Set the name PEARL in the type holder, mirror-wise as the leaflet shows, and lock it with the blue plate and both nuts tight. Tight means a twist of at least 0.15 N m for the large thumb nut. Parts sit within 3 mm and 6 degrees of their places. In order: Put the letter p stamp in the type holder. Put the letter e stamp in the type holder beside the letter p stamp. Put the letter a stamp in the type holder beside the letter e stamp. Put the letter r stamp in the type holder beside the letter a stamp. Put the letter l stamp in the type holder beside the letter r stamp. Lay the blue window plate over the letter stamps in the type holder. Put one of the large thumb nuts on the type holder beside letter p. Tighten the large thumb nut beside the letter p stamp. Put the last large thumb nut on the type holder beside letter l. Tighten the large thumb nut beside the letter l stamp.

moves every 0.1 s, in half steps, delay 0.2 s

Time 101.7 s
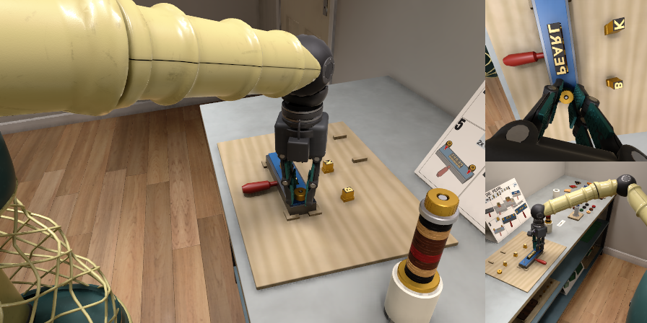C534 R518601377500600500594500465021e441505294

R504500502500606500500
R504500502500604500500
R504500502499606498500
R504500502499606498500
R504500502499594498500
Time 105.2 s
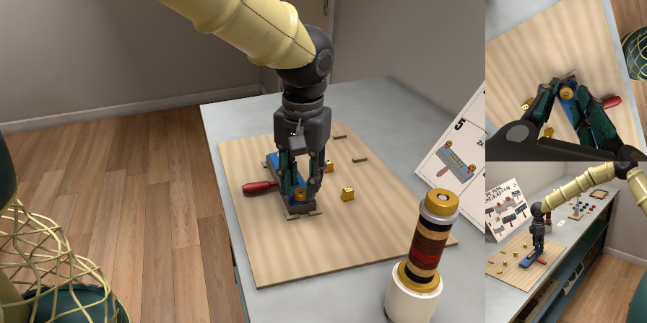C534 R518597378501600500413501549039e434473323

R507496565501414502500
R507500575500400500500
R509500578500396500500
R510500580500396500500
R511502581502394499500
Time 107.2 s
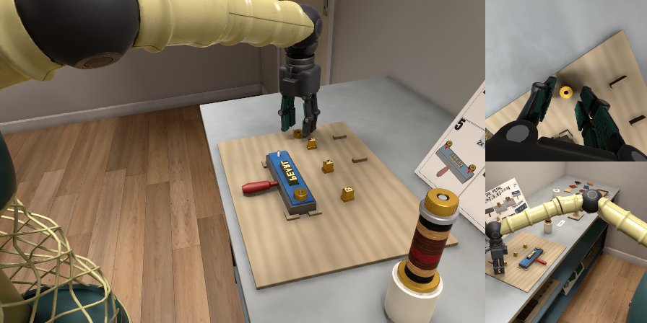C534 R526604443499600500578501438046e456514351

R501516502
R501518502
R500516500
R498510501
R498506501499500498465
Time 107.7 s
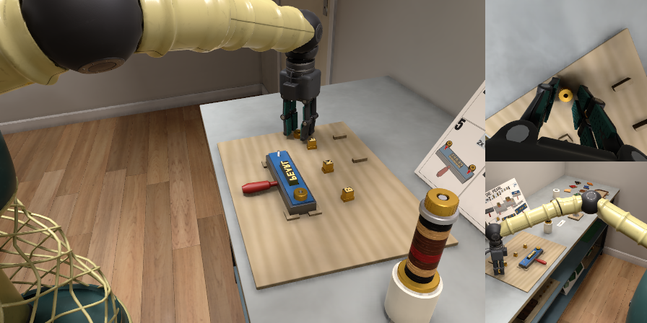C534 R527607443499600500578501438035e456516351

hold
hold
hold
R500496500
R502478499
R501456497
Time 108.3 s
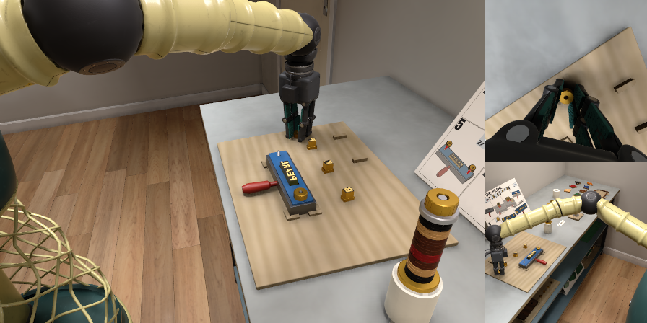C534 R526608443500600500578500438021e457516351

R498438497500490500500
R494436492500474500500
R491458482501444502500
R488484475501418502500
R484500465498402501500
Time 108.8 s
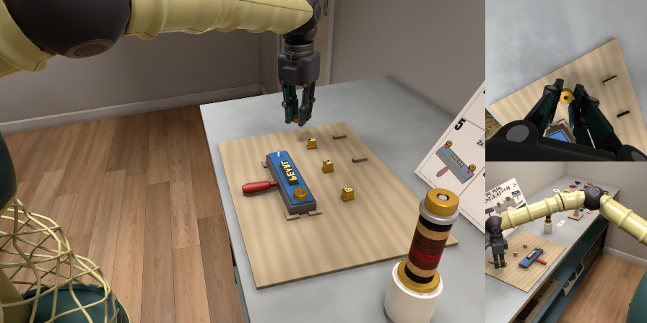C534 R526595441500600500587500450021e455511349

R483500463500394500500
R480500463500392500500
R480498463498392501500
R480500463498392501500
R480500463499392503500
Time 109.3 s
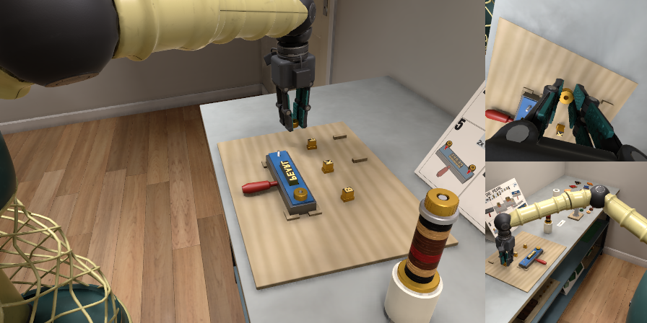C534 R521595431500600499586500551021e455514333

R483500463501394502500
R485498464500396500500
R484500465498396501500
R481500465498396501500
R481500465500398500500
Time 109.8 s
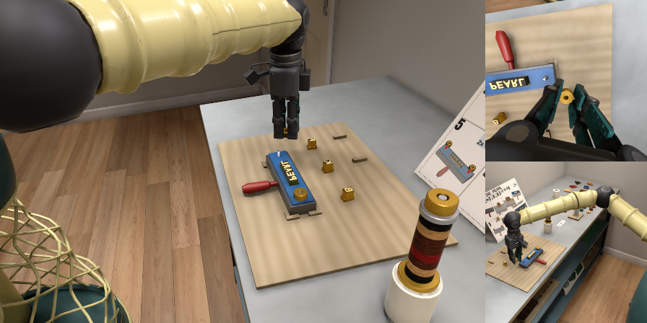C534 R516594422500600500513500599021e454517322

R483498463500400500500
R485504471498420501500
R489510483499446503500
R496510493500470500500
R499502498500490500500
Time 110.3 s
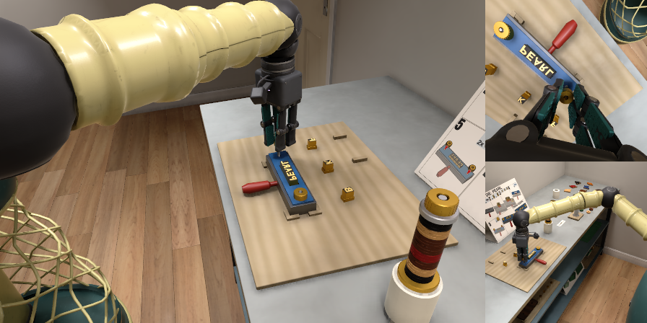C534 R512595413500600500434501575021e452521311

hold
hold
R500500500
R500502500
R501506502
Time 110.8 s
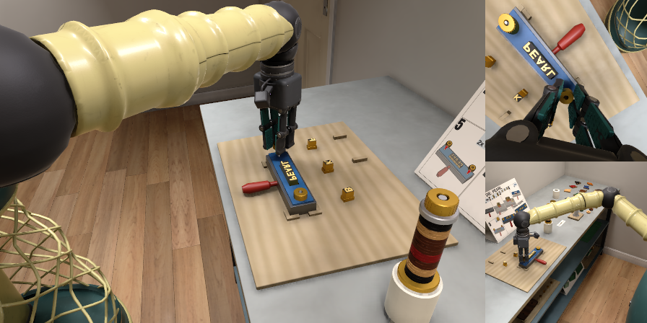C534 R512596413500600500428500570021e452522310

R501508502
R500510500
R500508500
R500508500
R500512500
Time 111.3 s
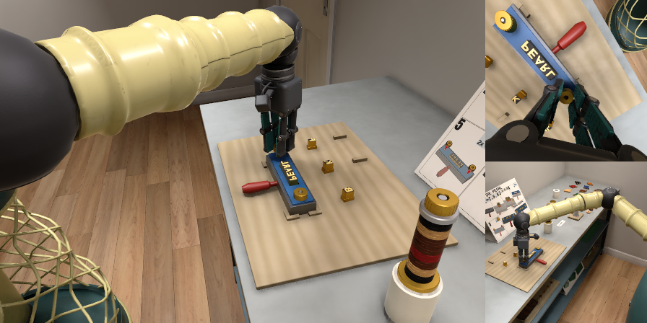C534 R512598413500600500428500570021e452523310

R500514500
hold
R503502501
hold
hold
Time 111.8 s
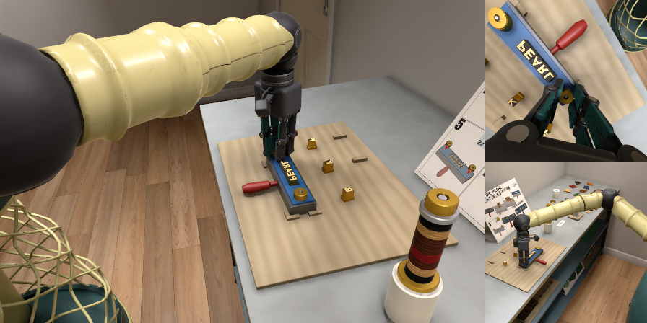C534 R511600413500600500428500570021e452524310

R503500501501542497500
R503500501501586497500
R503500501500604500500
R503500501500604500500
R503500501499604498500
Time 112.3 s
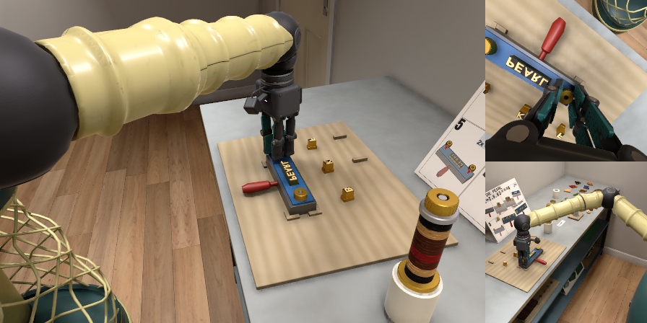C534 R511600413500600500461500592021e452522310

R503500501499606498500
R503500501500606500500
R502500499500604500500
R502500499499604498500
R500500500499606498500
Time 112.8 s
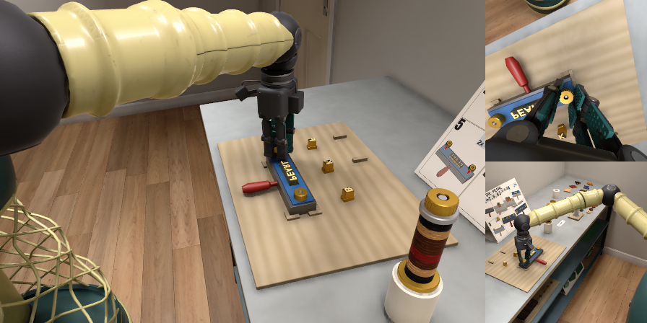C534 R511600412499600500555501584021e451517312

R500500500499606498500
R501500502500604500500
R501500502500604500500
R501500502500604500500
R500500500500604500500
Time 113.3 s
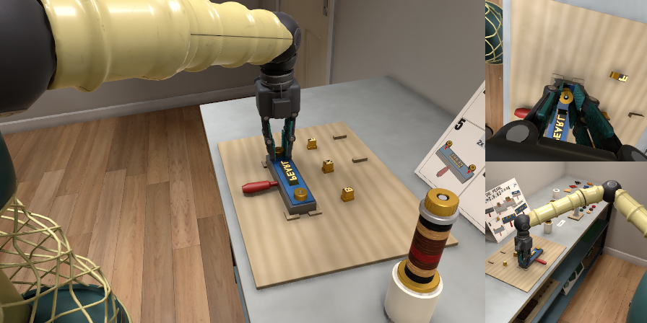C534 R511600412499600500600501501021e450511314

R500500500500602500500
R502500499498602501500
R502500499498604501500
R503500501500606500500
R503500501499606498500
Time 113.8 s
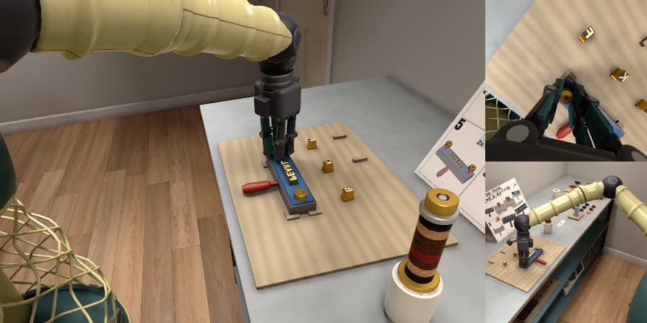C534 R511600413499600500557501418021e449504317

R503500501500608500500
R503500501500608500500
R503500501499608498500
R501500502499608498500
R501502502499608498500
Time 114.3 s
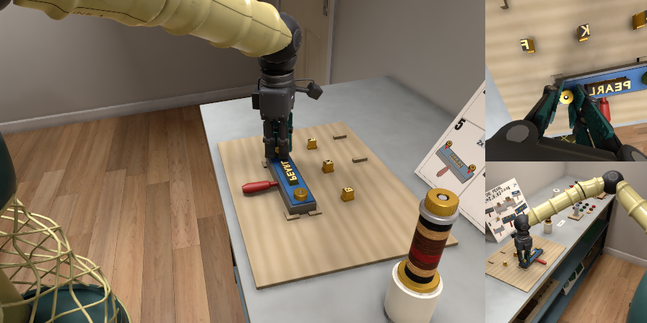C534 R511600413499600501461501408021e447495323

R501502502500610500500
R501502502498606501514
R501502502498570501506
R501500502499526498500
hold
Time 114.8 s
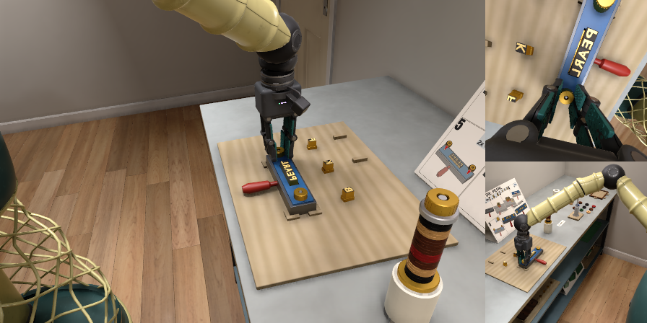C534 R511601413500600500402500482030e444485331

R499498498500494500500
R500500500500458500500
R500500500500414500500
R499500498500392500500
R500500500500390500500
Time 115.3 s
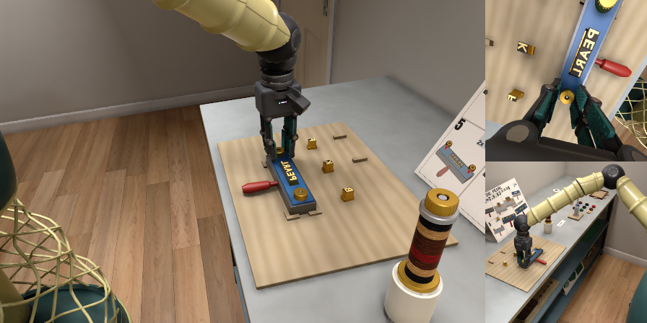C534 R512600413501600500406501465027e444485331

R498502501500392500500
R498500501500392500500
R500500500500392500500
R500500500500392500500
R500500500500394500500
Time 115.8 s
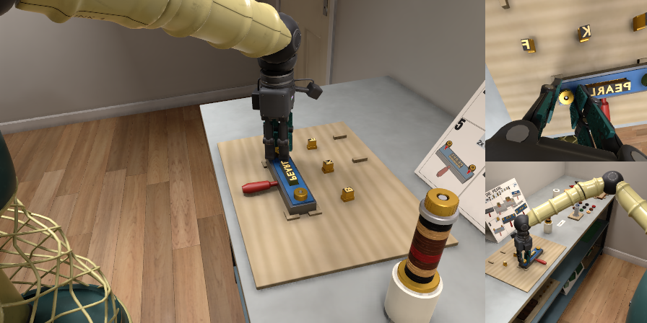C534 R511600413500600500482500402027e447496322

R498500501500396500500
R500500500500396500500
R500500500500396500500
R500500500500398500500
R499500503500398500500
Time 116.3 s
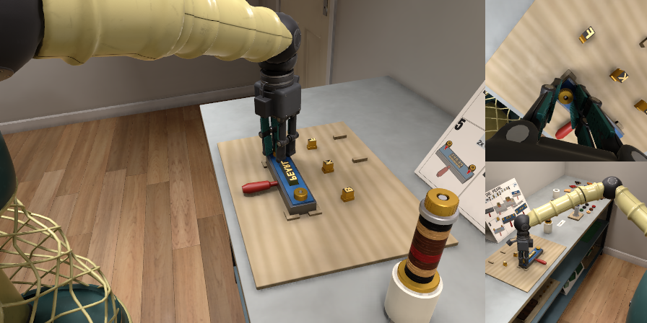C534 R511601412500600500573500431027e449505317

R500500500500398500500
R502500499500396500500
R500502500500396500500
R498500501500398500500
R498500501500398500500
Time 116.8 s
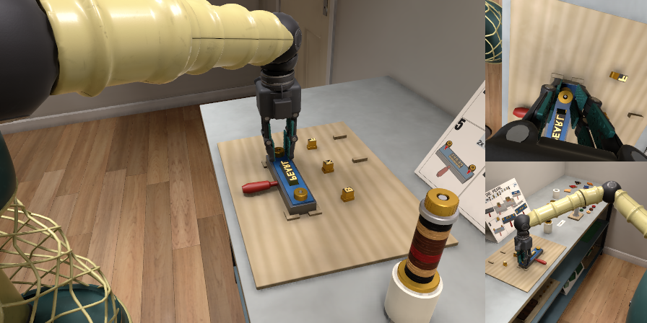C534 R512601412500600500598500521027e450512313

R500500500500396500500
R500500500500396500500
R498500501500398500500
R498500501500398500500
R500500500499396498500
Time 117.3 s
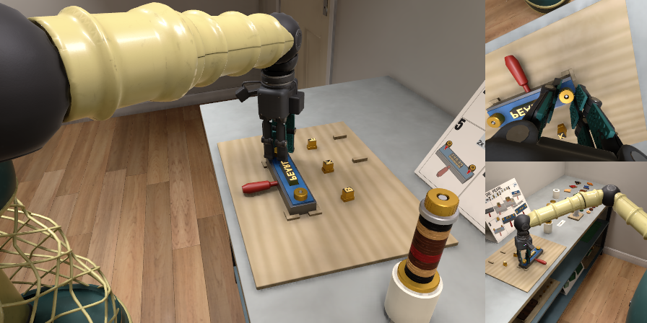C534 R512601412500600500537500593027e451518311

R501500502499396498500
R501500502500398500500
R500500500500400500473
R500500500500432500500
R500500500500474500500
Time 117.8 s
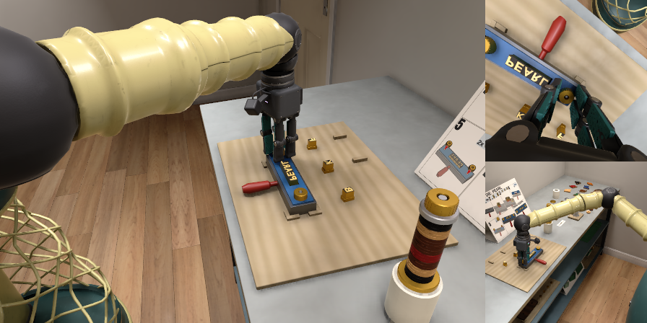C534 R512601413500600500444500583027e452522310

hold
R500500500500500500500
hold
hold
R500500500500544500500
R500500500500588500500
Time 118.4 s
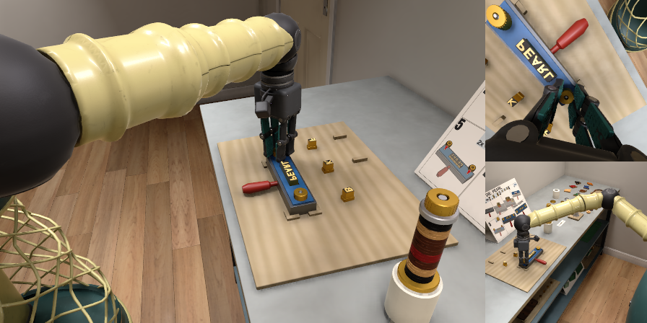C534 R512601413500600500428500569021e452524310

R500500500500602500500
R500500500500604500500e500486507
R500500500500604500500
R500500500500602500500
R500500500500604500500
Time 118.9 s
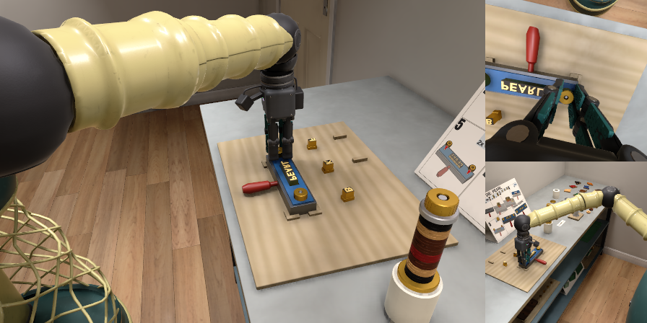C534 R512601412500600500500500600021e452520310

R500500500500604500500
R500500500500604500500
R501498502500602500500
R501498502500602500500
R501498502500602500500
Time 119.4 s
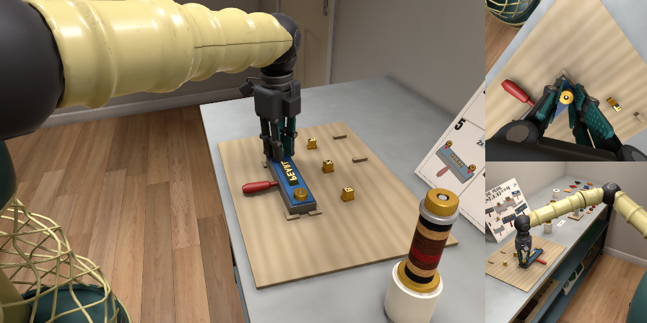C534 R511601412500600500583500556021e451515312

R501498502500604500500e498484508
R501498502500604500500
R501498502500604500500
R501498502500604500500
R501500502500604500500
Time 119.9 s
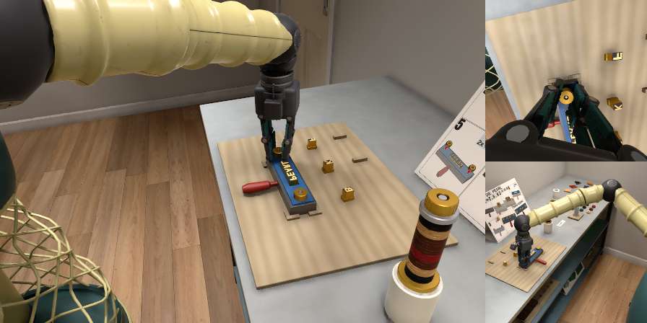C534 R511601412499600500589500454021e450508315

R501500502500602500500
R503500501500604500500
R503500501500606500500
R503500501499608498500
R503500501499608498500
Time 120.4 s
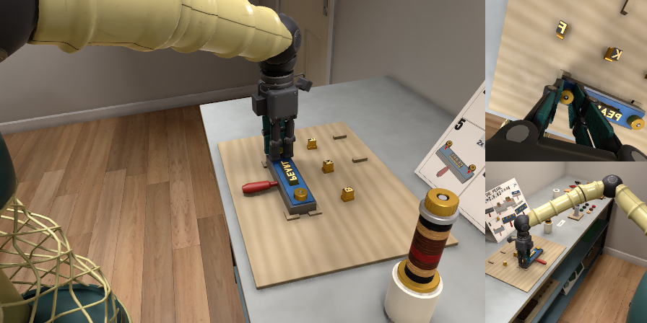C534 R511601412499600501511501401021e448501319

R503500501500608500500
R503500501499608498500
R503500501499608498500
R501500502499610498500
R503500501500608500515
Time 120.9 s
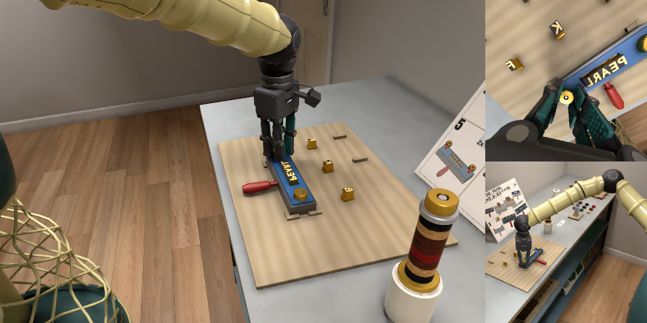C534 R511601413500600501428500431021e447493324

R503498501500570500506
R502498499497526499500
hold
R498500501500494500500
R499500503500456500500
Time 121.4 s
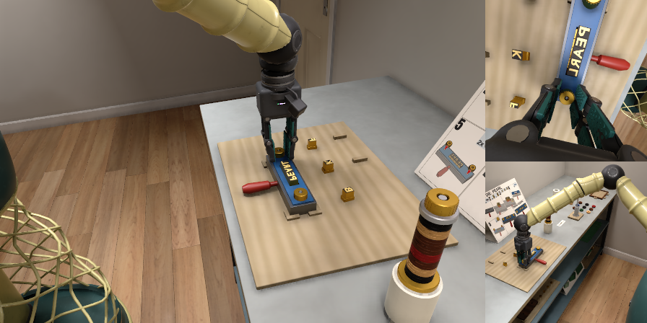C534 R512601412500600500401500487027e444486331

R498500501500414500500
R500500500500394500500
R499500498500392500500
R498500501500392500500
R500500500500392500500
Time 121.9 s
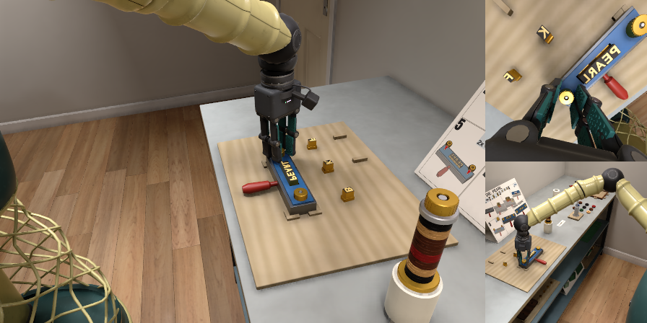C534 R511601413500600500428500431027e446491326

R500500500500392500500
R500500500501392502500
R498500501501392502500
R500502500500396500500
R500500500500396500500
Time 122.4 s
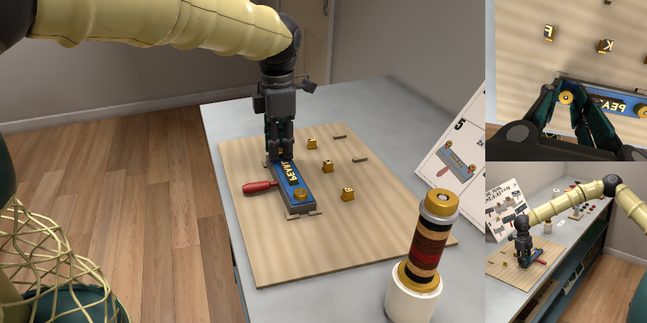C534 R511601412499600500522500402027e448501319

R500500500500396500500
R499500503500398500500
R498500501500398500500
R500500500500396500500
R500502500500396500500
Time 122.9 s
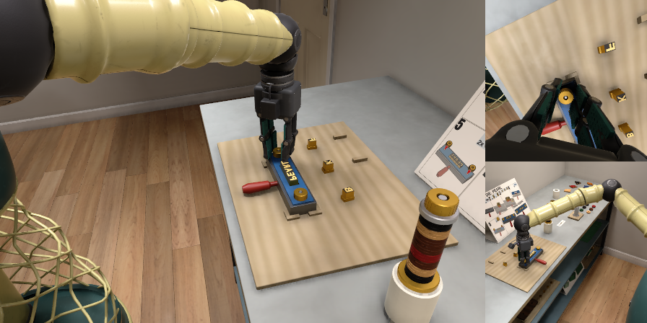C534 R511601413500600500596500473027e450510314

R500500500500398500500
R501498502500396500500
R498500501500396500500
R498500501500396500500
R500500500500396500500
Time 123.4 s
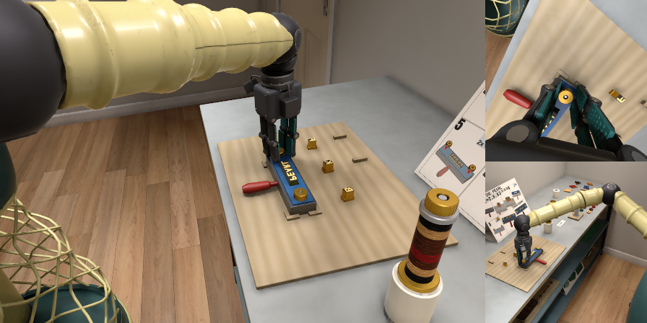C534 R512601412500600500582500557027e451515312

R500500500500398500500
R500500500500398500500
R500500500500396500500
R500500500500396500500
R500500500500398500500
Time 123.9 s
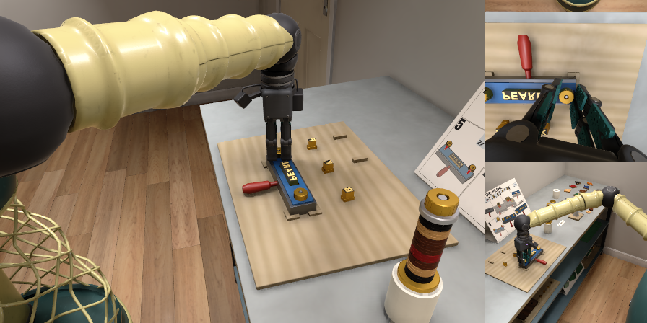C534 R512601412500600500489500599027e452521310

R498500501500400500473
R499498503500432500500
R498500501499474498500
hold
R500500500500500500500
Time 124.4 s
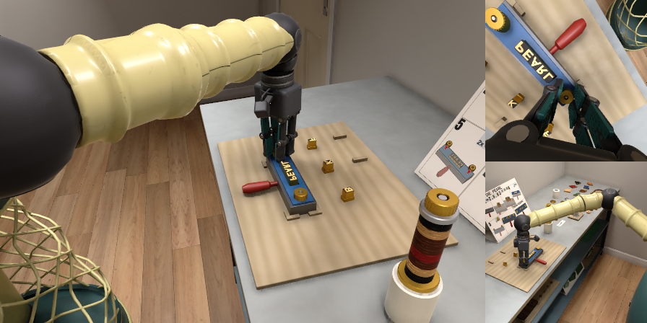C534 R511601413500600500428500570021e452524310

hold
hold
R501500502500544500500
R501500502500586500500
R501500502500602500500
R501500502500604500500
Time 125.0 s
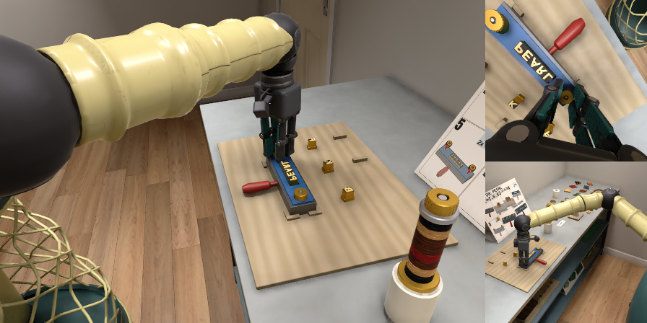C534 R511601413500600500437500578021e452523310

R501500502500604500500e499488506
R501502502500604500500
R501502502500604500500
R501502502500604500500
R501500502500604500500
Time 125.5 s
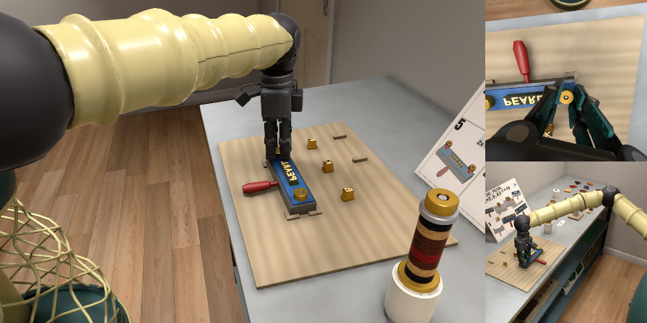C534 R511601412500600500538500592021e451518311

R500500500500604500500
R500500500500602500500
R500500500500604500500
R501500502500604500500
R501500502500604500500
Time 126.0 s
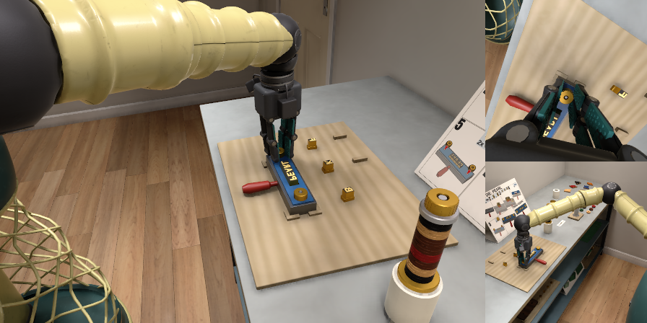C534 R511601412499600500595501530021e451513313

R501500502500604500500e498480511
R500500500498602501500
R500500500498602501500
R500500500500604500500
R500500500499606498500
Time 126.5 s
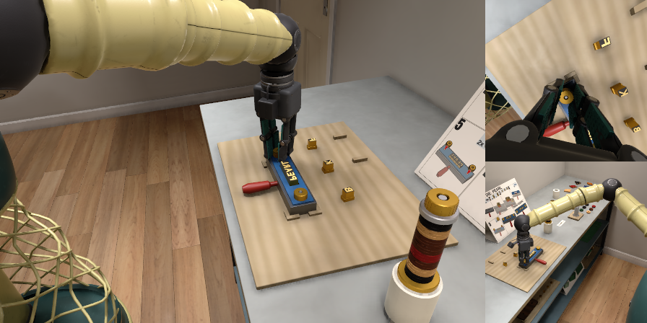C534 R511601412499600500578501438021e450507316

R500500500500606500500
R501500502500606500500
R501500502498608501500
R501500502498608501500
R500500500499608498500
